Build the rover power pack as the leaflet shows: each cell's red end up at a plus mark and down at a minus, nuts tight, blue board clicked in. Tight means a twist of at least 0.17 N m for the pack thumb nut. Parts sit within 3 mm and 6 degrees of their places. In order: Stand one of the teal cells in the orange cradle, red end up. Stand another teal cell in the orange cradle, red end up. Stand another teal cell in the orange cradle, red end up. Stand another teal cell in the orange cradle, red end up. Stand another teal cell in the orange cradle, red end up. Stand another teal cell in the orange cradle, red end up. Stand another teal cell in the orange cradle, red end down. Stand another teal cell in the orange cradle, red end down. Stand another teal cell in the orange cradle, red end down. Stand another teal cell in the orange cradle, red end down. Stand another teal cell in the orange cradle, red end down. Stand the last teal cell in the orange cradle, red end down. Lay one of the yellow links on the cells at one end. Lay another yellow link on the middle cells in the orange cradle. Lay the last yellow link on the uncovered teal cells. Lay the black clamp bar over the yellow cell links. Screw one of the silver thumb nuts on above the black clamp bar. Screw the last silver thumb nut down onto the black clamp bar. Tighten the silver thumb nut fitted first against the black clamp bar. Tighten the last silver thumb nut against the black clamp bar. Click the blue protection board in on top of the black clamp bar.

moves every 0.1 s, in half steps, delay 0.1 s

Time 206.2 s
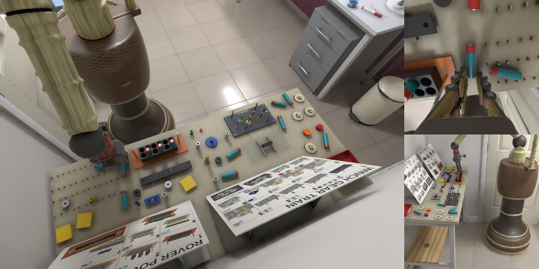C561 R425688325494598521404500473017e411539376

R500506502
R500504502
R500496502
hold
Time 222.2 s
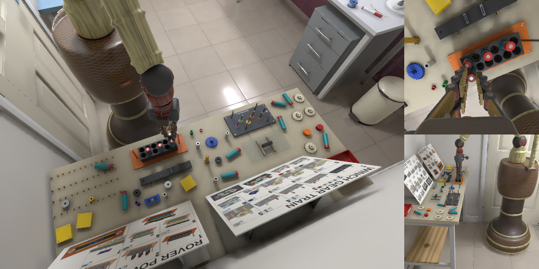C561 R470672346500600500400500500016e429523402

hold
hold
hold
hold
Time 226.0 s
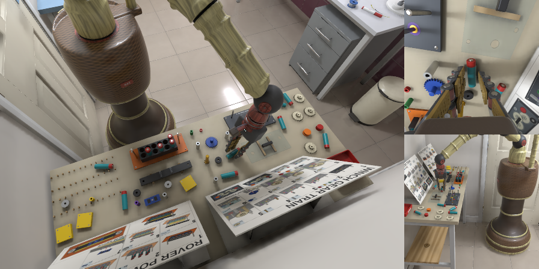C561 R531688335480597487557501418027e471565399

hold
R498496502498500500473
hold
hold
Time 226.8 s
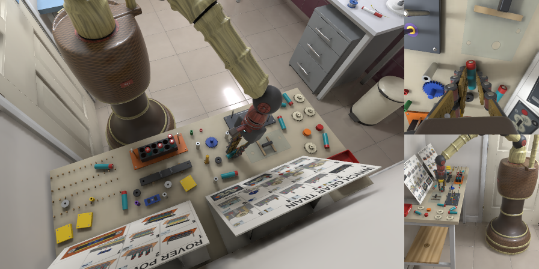C561 R531689336480597486557500418018e472566399

hold
hold
hold
R496472501
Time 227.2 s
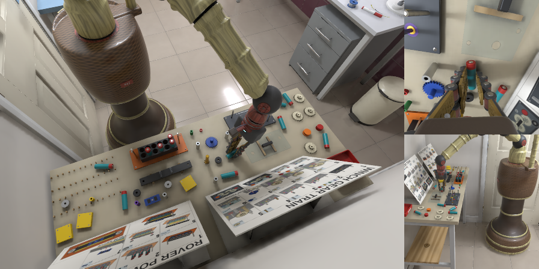C561 R531689336480597486557500418017e472566399

R496444501500502498500
R496404499501506494500
R490382501503512492500
R476382499504518488500
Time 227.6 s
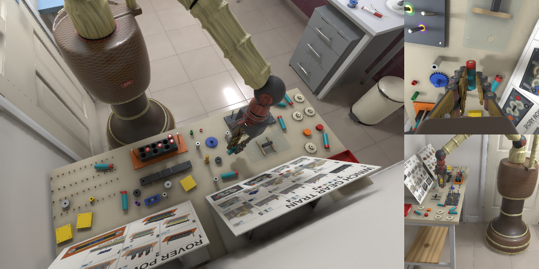C561 R531676335482597486555498417017e469558400

R456406498506524487500
R422442494508532483500
R396468490509542479500
R376486490507548477500
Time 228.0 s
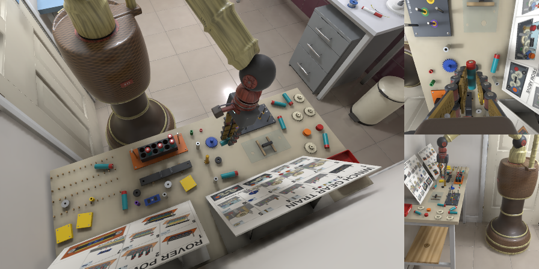C561 R520659335491599492538496407017e458540401

R372490493503552474500
R377494498492550471500
R387494501478550467500
R393496502470550466500
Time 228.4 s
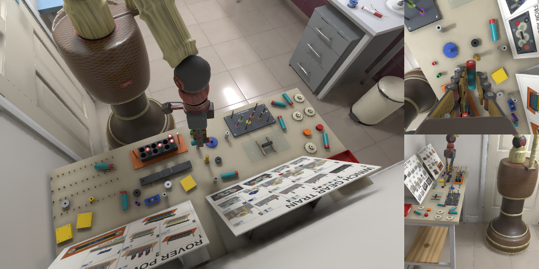C561 R495659333510599490501490401017e438525402

R393496502468548466500
R399500501470546466500
R405500498472544466500
R405502498472542464500e458494513
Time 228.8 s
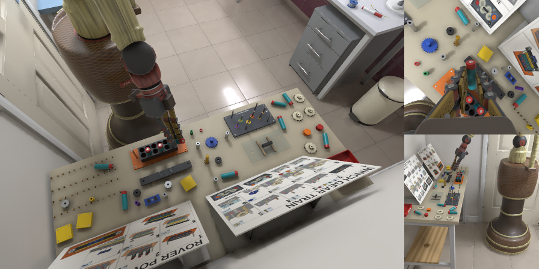C561 R472658333527587459458473413017e418513414

R397502499471544460500e461504503
R389502498470546456500e465516489
R389502498469544458500
R400500491471540460500
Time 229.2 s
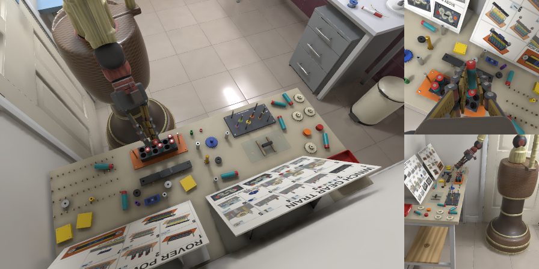C561 R453659333534569436429474434017e412514414

R416502481474536464500
R423506472476532469500
R422514468476532471500
R423530484476528471500
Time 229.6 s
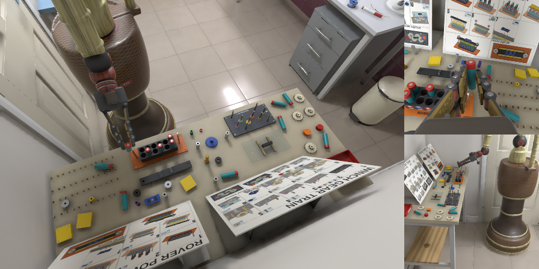C561 R435660329531548418411485458017e407523407

R436550512477520475500
R458566527481514479500
R479578521482510482500
R494580511488504486500
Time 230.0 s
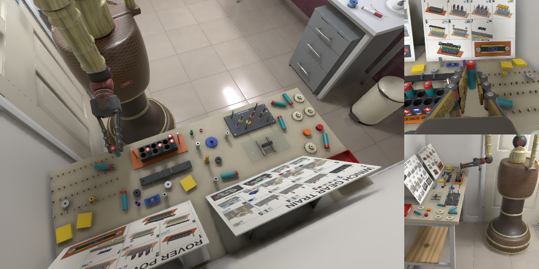C561 R423673331525528407404497473017e407549392

R501576506493500491500
R501552504
R499524504
hold
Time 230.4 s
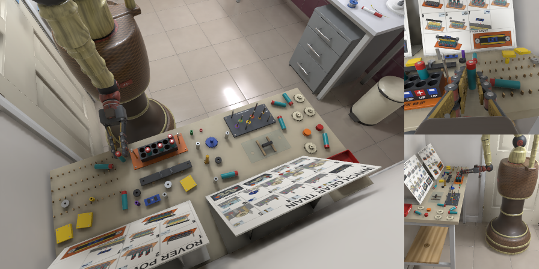C561 R424685331526523406404500473017e408564387

R498498502
hold
R500500500
R500504500
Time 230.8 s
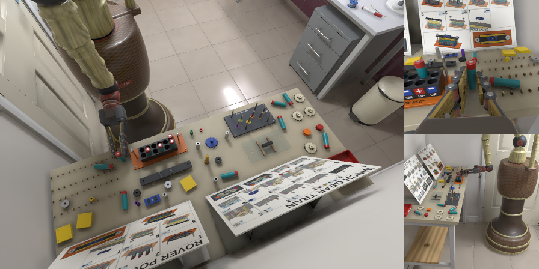C561 R423685331526524407404500473017e408564387

R500506502
R500506502
R500506502
R500496502
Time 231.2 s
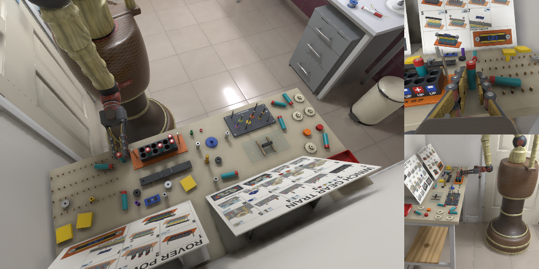C561 R423686331526523406404500473017e408566387

hold
hold
hold
hold
hold
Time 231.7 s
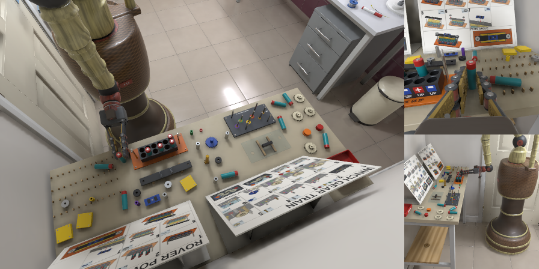C561 R424686331526524407404500473017e408565387

R498498502500500500514
hold
hold
R500496502
R500496502
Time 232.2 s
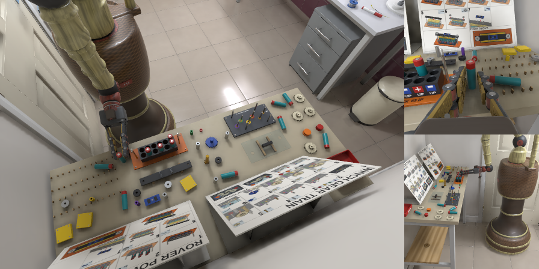C561 R423686331526524407404500473030e408565387

hold
R500496502502502500500
R500490500514502504500
R500484500527500508500
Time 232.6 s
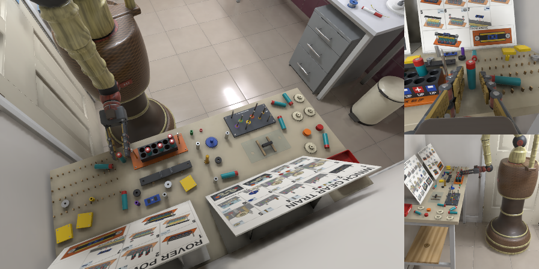C561 R424686331525528407404500474031e408562388

R500480498541498511500
R500480498549500514500
R501476496554500515500
R502478498558500518500
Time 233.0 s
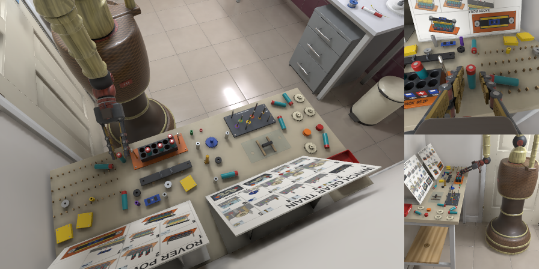C561 R424682331522558421404500473031e406538394

R503478496562500518500
R503480496562500518500
R501482496545500512500
R500490498526500505500
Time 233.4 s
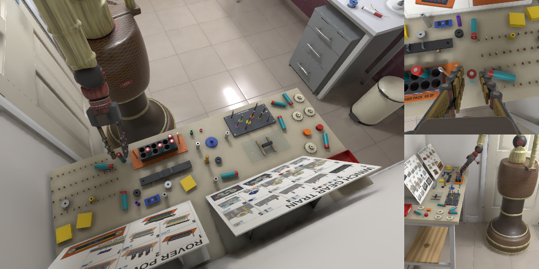C561 R424679329514585450404500473031e404522400

R498496500516500504500
R498494500512500504500
R500494500512500504500
R500494500512500504500
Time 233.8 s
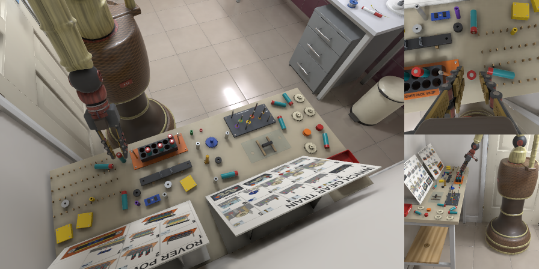C561 R424678329512590457404500473031e404520400

R500494498510500503500
R500494498510500503500
R498492500512500504500
R498492498512500504500
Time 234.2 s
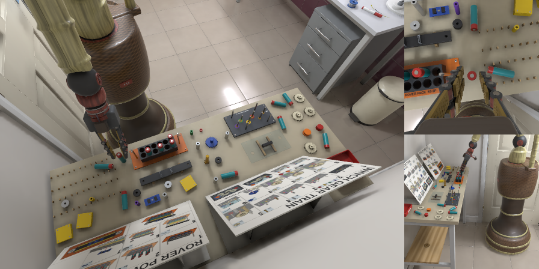C561 R425678329510593465404500473031e405519399

R502498500514500502500
R502500502518500504500
R498496500519500507500
R496494497521500509500
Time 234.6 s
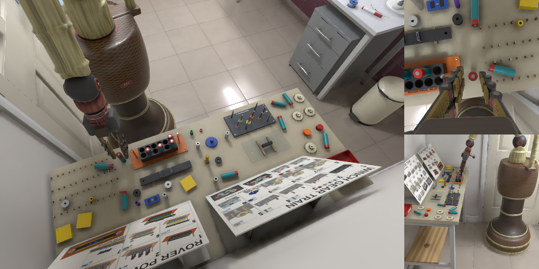C561 R425678329507597476404500473031e406518394

R498494498523502507500
R501494496527502508500
R501496496529500508500
R501496496521500507500
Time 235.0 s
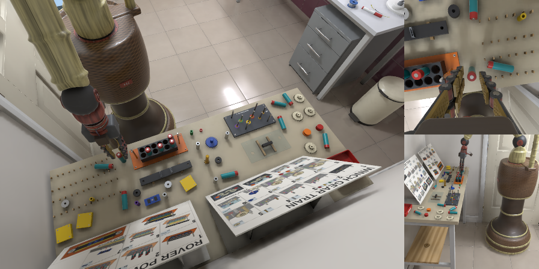C561 R425677328502600493404500473031e407520390

hold
hold
hold
hold
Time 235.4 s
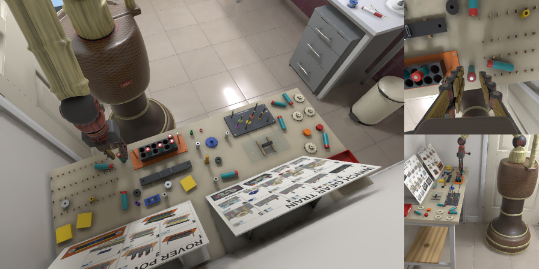C561 R425677327500600500404500473031e408522387

hold
R502498502
R502498502
hold
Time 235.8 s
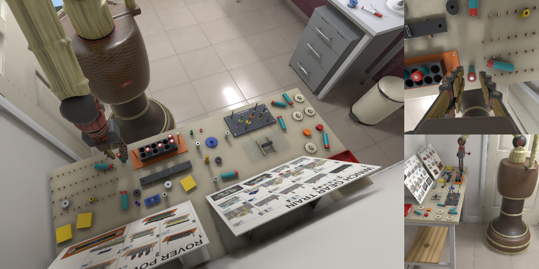C561 R425677327500600500404500473031e408522387

hold
R500496502500500500469
hold
hold
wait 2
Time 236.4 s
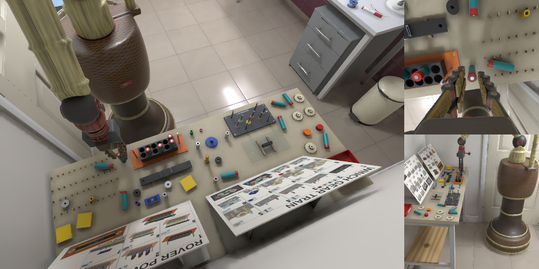C561 R425677327499600500404500473018e408522387

hold
hold
hold
R500484502
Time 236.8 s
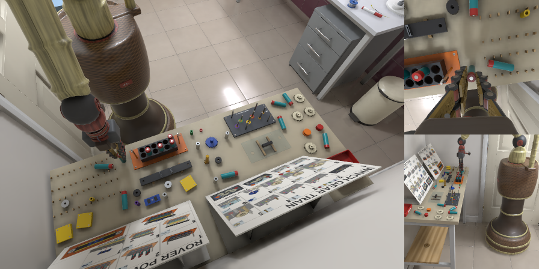C561 R425677327499600500404500473016e408522387

R500456502
R500422502
R501390504500504500500
R511384508
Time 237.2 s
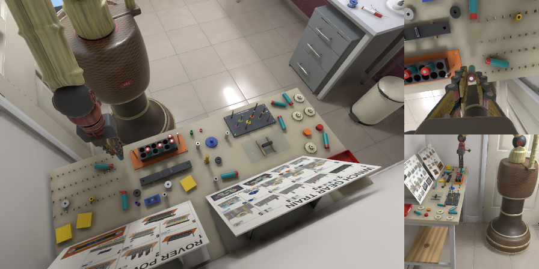C561 R425663327500600499403500474016e406514395

R530406516
R561442526502496500500
R596474539502488500500
R617492548500484500500
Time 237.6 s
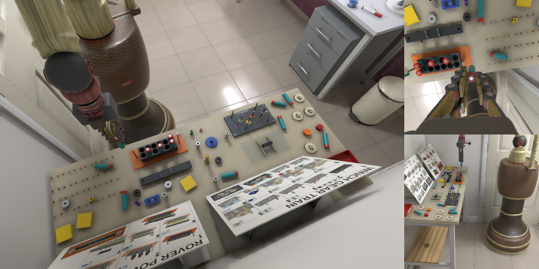C561 R437650332499600500404499471016e409508404

R621502550500484498500
R601516544500486498500
R567544531
R534566517501496496500
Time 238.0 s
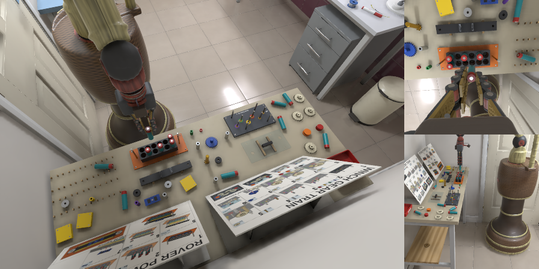C561 R458654341498600499407498463016e420511405

R511574508
R500558500500500498500
R496530501
hold
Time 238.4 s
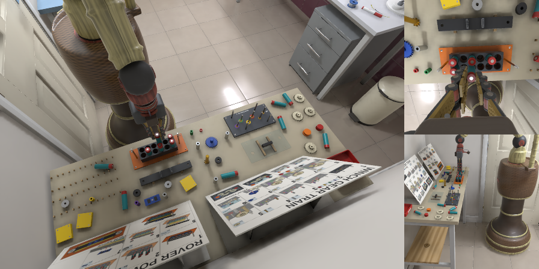C561 R460666341499600500407500462016e424516401

hold
hold
hold
hold
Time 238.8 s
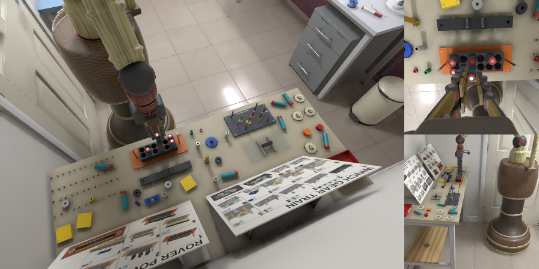C561 R460666342500600500407500462016e424517400

R496498499
hold
R496496499
hold
